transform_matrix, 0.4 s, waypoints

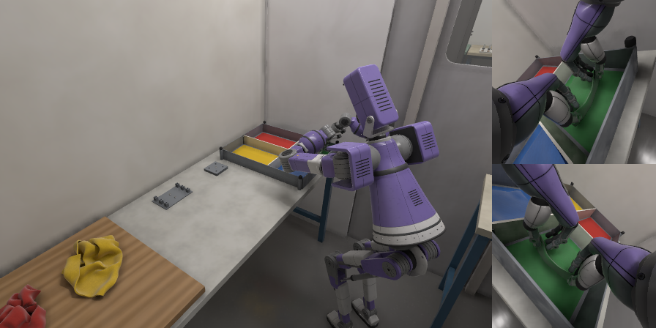R 586 -128 854, 1 1 -100, 71 70 2, 7, tips 15 36 124, 21 58 125, 4 59 125, -13 58 122. L 544 -45 854, 2 0 -100, -99 15 -2, 11, tips 15 -34 124, 21 -60 125, 4 -60 125, -13 -60 122. Base. Camera -684 1008 1760, 77 -37 -52, -45 -89 -2
right matrix: -0.704 0.710 0.014 0.586 0.710 0.704 0.013 -0.128 0.000 0.019 -1.000 0.854; gripper: 0.007; thumb: 0.015 0.036 0.124; index: 0.021 0.058 0.125; middle: 0.004 0.059 0.125; ring: -0.013 0.058 0.122
left matrix: -0.155 -0.988 0.024 0.544 -0.988 0.155 -0.002 -0.045 -0.002 -0.024 -1.000 0.854; gripper: 0.011; thumb: 0.015 -0.034 0.124; index: 0.021 -0.060 0.125; middle: 0.004 -0.060 0.125; ring: -0.013 -0.060 0.122
base: 0.000 0.000 0.000

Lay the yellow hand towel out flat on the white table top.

right matrix: -0.704 0.710 0.014 0.577 0.710 0.704 0.014 -0.131 0.000 0.019 -1.000 0.939; gripper: 0.034; thumb: 0.015 0.022 0.124; index: 0.021 0.071 0.125; middle: 0.004 0.072 0.125; ring: -0.013 0.072 0.121
left matrix: -0.155 -0.988 0.024 0.538 -0.988 0.155 -0.001 -0.049 -0.003 -0.024 -1.000 0.938; gripper: 0.034; thumb: 0.015 -0.022 0.124; index: 0.021 -0.071 0.125; middle: 0.004 -0.071 0.125; ring: -0.013 -0.071 0.122
